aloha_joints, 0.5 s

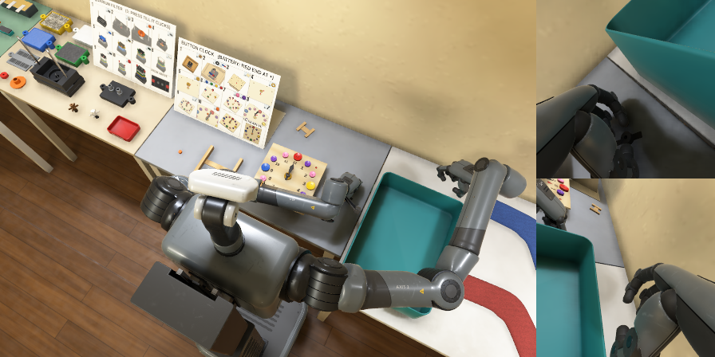R joints 35 66 -18 74 97 -77 -51, 610 -444 147, -1 -1 -100, 60 80 -1, 18, tips 17 22 108, 26 70 109, 6 44 75, -13 40 66. L joints 40 4 -69 84 3 -79 73, 501 -163 -1, 0 0 -100, -99 15 0, 12, tips 17 -26 107, 26 -66 108, 6 -43 75, -13 -40 67. Torso joints 608. Base. Camera -119 -221 1283, 38 24 -89, 48 -88 -4
[0.697, 0.062, -1.212, 1.464, 0.049, -1.385, 1.280, 0.13, 0.017, -0.026, 0.107, 0.026, -0.066, 0.108, 0.006, -0.043, 0.075, -0.013, -0.040, 0.067, 0.611, 1.156, -0.317, 1.286, 1.693, -1.351, -0.897, 0.19, 0.017, 0.022, 0.108, 0.026, 0.070, 0.109, 0.006, 0.044, 0.075, -0.013, 0.040, 0.066, 0.608, 0.000, 0.000, 0.000]

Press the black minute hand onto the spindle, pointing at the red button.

[0.693, 0.064, -1.212, 1.470, 0.048, -1.388, 1.280, 0.06, 0.017, -0.031, 0.108, 0.025, -0.061, 0.109, 0.006, -0.044, 0.074, -0.013, -0.040, 0.067, 0.611, 1.156, -0.317, 1.285, 1.694, -1.353, -0.897, 0.19, 0.017, 0.022, 0.108, 0.026, 0.070, 0.109, 0.006, 0.044, 0.075, -0.013, 0.040, 0.066, 0.608, 0.000, 0.000, 0.000]
